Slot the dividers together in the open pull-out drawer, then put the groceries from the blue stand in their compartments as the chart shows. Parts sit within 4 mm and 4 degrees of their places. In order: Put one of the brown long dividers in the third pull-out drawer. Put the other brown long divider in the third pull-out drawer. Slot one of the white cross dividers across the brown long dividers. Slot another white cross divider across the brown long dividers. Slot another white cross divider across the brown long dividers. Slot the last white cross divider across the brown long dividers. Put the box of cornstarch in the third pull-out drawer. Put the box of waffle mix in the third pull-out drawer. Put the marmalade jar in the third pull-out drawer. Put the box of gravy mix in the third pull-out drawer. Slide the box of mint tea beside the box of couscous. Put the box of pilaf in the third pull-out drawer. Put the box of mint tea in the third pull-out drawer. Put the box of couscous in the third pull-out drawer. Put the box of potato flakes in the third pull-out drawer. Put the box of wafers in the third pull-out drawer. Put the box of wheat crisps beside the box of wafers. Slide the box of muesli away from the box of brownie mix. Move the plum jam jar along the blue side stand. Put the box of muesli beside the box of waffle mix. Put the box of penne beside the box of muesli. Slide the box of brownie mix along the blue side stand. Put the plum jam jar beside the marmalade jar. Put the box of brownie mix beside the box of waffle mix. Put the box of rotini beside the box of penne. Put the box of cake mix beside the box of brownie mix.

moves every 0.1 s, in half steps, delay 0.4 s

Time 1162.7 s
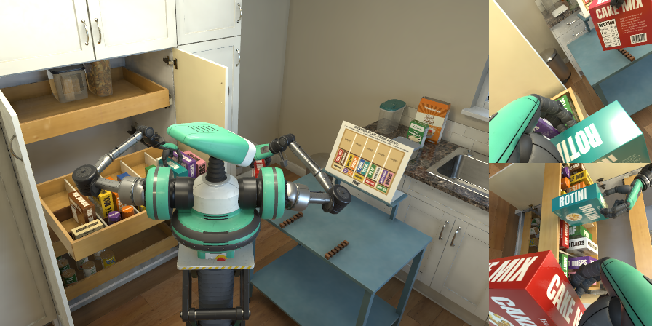C530 R524740655497586550400500493047t514515624i523576625m506577625r490543556l478542551e601732580 L424740649509599490428500431047t515484624i524423625m506423626r490457555l478458550e356713570

L414500494502504502500
L400502508502504502500
L402504531
L409508552
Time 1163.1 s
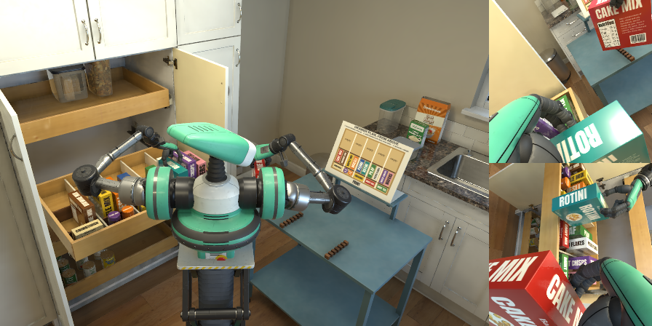C530 R525740655496587550400500493047t514515624i523576625m506576625r490543556l478542551e601732580 L421740648509599489427499431047t515484624i524423625m506423626r490457555l478458550e355712567

L419510569
L424510578
L428508578
L433508573e530502570
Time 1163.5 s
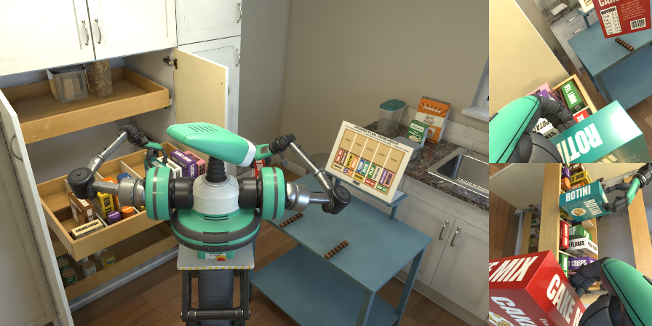C530 R524740654497586550400500493047t514515624i523576625m506576625r490543556l478542551e601732580 L404741651508599490426500433047t515484624i524423625m506423626r490457555l478458550e354712564

L445506558e529498562
L461502544e525494547
L479498524
hold
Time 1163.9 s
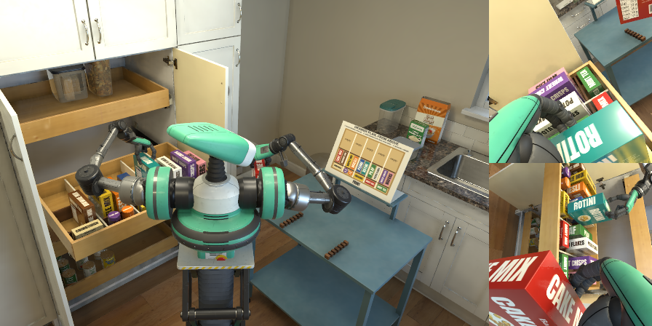C530 R524740655497586550400500494047t514515624i523576625m506576625r490543556l478542551e601732580 L389743666509599489425499433047t515484624i524423625m506423626r490457555l478458550e359715576

hold
hold
hold
hold
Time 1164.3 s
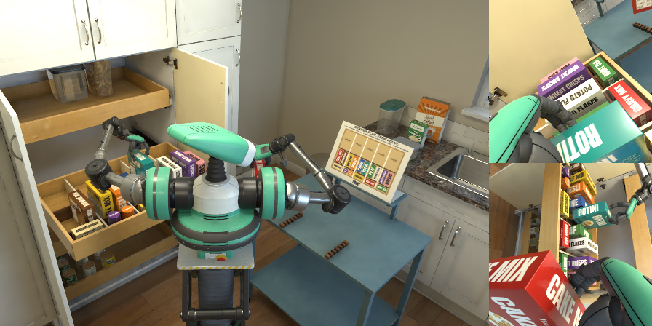C530 R524740655497586550400500493047t514515624i523576625m506576625r490543556l478542551e601732580 L380745676509599489425500433047t515484624i524423625m506423626r490457555l478458550e364715586

hold
Lt505457485i497524495
L500494498
hold
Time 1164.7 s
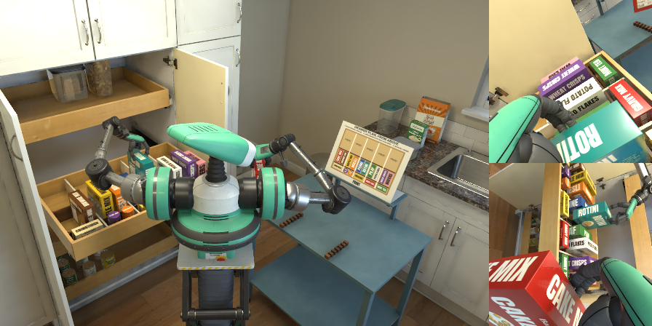C530 R524740655497586550400500493047t514515624i523576625m506576625r490543556l478542551e601732580 L380745676508599490426499433047t515484624i524423625m506423626r490457555l478458550e364714586

Rt505544485i498477494m500478492
hold
L502510498500502500500
L504534498500504500500
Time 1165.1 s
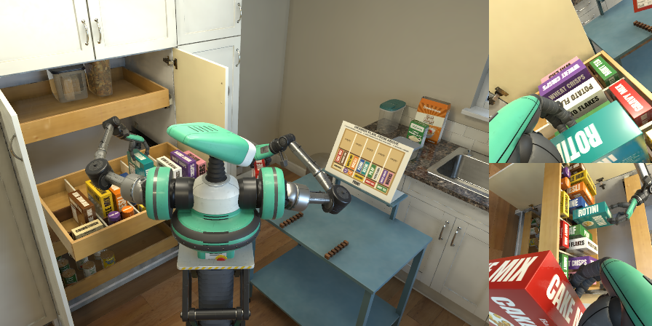C530 R524740655497586550400500493047t514515624i523576625m506576625r490543556l478542551e601732580 L380745676508599490426499433047t516484624i523423626m506423626r490457555l478458550e364714586

L504558496
L502570498
L498570498
L498564498
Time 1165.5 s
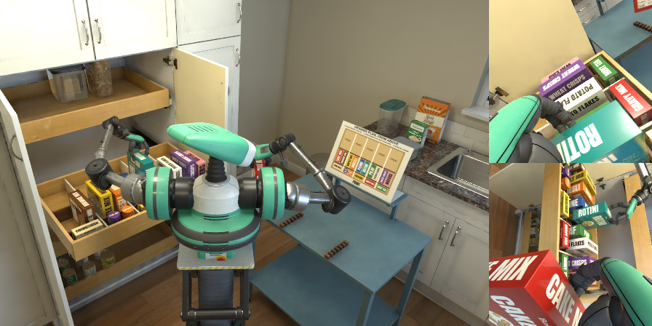C530 R524740655497586550400500493047t515515624i523576625m508576625r490543556l478542551e601732580 L380745676508599490425499434047t516484625i523423626m506423626r490457555l478458550e364715586

L500554498
L500542498
L500526498
L500510498
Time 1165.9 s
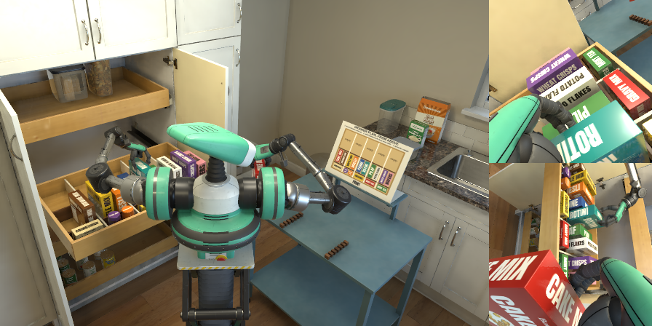C530 R524740655497586550400500493047t515515624i523576625m508576625r490543556l478542551e601732580 L380759676508599489424499435047t516484625i523423626m506423626r490457555l478458550e364719585

hold
hold
L500502498t501477495i499512498m500512497
Lt501500500i500501500m500501500
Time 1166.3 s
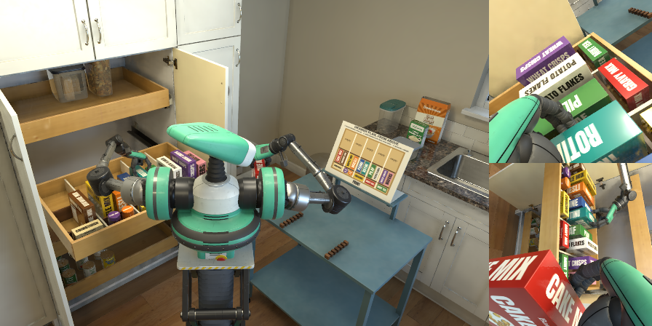C530 R524740655497586550400500493047t515515624i523576625m508576625r490543556l478542551e601732580 L380769676509599490424500434047t516484625i523423626m506423626r490457555l478458550e364723584

Lt500501500i500499500m500499500
Lt500501500i500498500m500498500
Li500498500m500498500
Lt500501500i500497500m500498500
Lt500507500i500492500m500493500r500501504l501502503
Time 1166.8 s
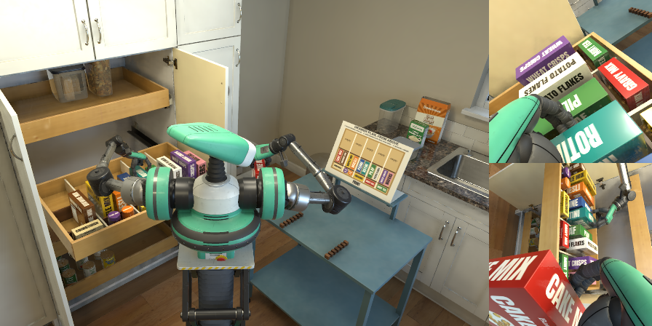C530 R525740655497586550400500493047t515515624i523576625m508576625r490543556l478542551e601732580 L380769676509599490424500434050t516487625i523422626m506422626r490457555l478458550e364723584

Lm500493500l500501503
Lt499503500i500497500m500496500r500502507l501502506
Rt502544485i498477494m498478492 Lt499499500i500501500m500500499r500501504l500501503
hold
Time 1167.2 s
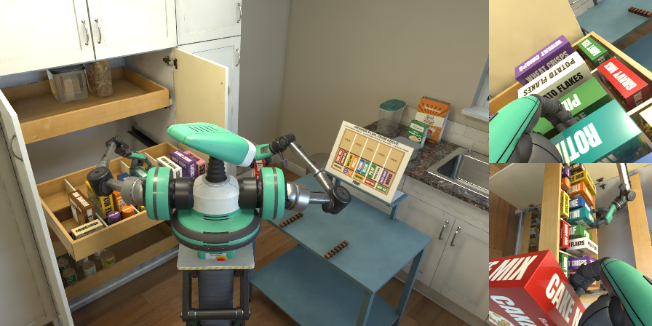C530 R524740655497586550400500493047t515515624i523576625m508576625r490543556l478542551e601732580 L380769675508599490424500435055t516489625i523419626m506419626r490457556l478458551e364723584

Lt500498500r500500502l500500502
Li501501500
Lr500500502
Lr500500502l501500502
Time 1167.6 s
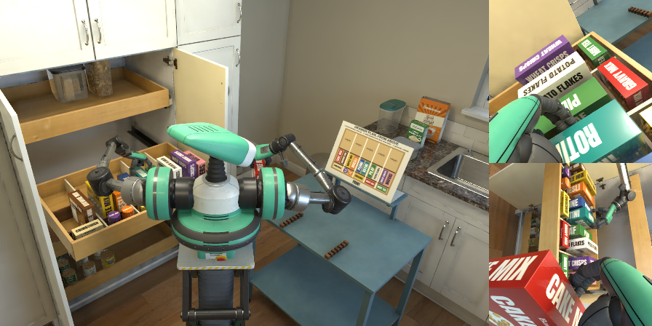C530 R525740655497586550400500493047t515515624i524576625m507576625r490543556l478542551e601732580 L380769676508599490424499435063t515493625i523414626m506415625r490460562l478460556e364723584

hold
R486496496500504500500 L500488500
R462496496500510500500 L500468500l500501501
R438498495500516500500 L507448495502502500500
R422498495498520500500 L518436488502506500500e489472487
R422496493498520500500 L539444474506510503500e483478474
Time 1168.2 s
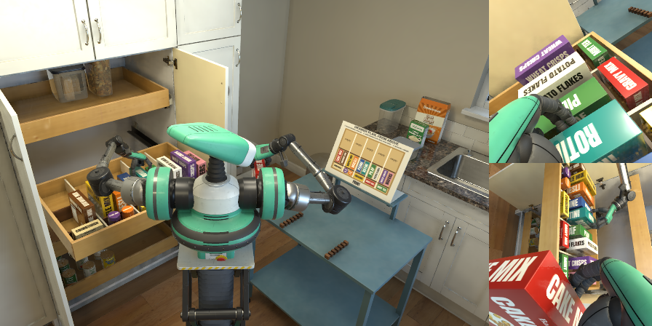C530 R525740655497586550400500493047t514515624i524576625m506577625r490543556l478542551e601732580 L380769676508599490424500435062t515492625i524415626m506415625r490460565l479460559e364723584

R434494492500516500500 L565466457511516505500e475488453
R458496495502510500500 L585486444513522508500
R482496496 L592492438513524508500
L594492438513524506500
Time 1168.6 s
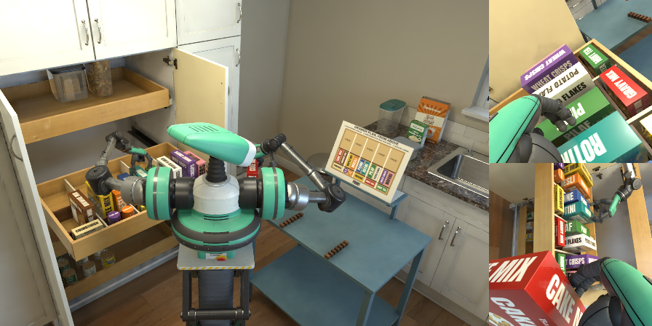C530 R514740654502587549400500503047t514515624i524576625m506577625r490543556l478542551e596735588 L382761675508599490423500436061t515491625i524415626m506415625r490460566l478461560e363720583

R502496498 L594494440513524506500
L592494440515524506500
L592494440515524506500
Rt505544485 L589494442513522506500
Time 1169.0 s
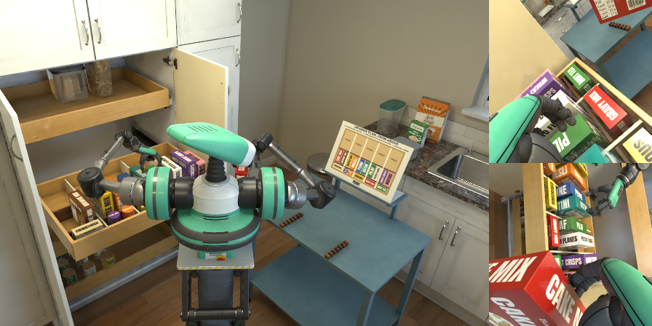C530 R504740653506587549401500511047t514515624i524576625m506577625r490543556l478542551e589738596 L397756665502600499415501447061t515491625i524415626m506415625r490460566l478461560e358718574

L587494444513522506500
L577496449511520505500
L559496459509516505500
L539496474506510503500
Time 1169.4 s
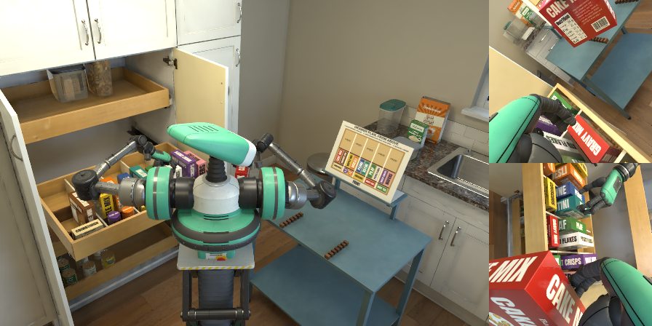C530 R504740653506587549401500511047t514515624i524576625m506577625r490543556l478542551e590738595 L415755653497599510408501462061t515491625i524415626m506415625r490460566l478461560e356717567

L517498490
hold
hold
hold
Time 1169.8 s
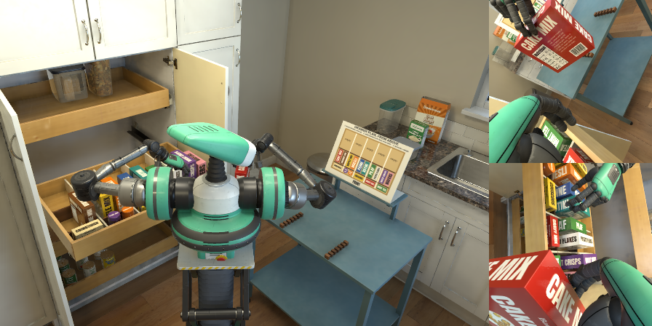C530 R504740653506587549401500511047t515515624i524576625m506576625r490543556l478542551e590738595 L430754643495598519403500475061t515491625i524415626m506415625r490460566l478461560e355716566

hold
hold
B499503506
B498508516
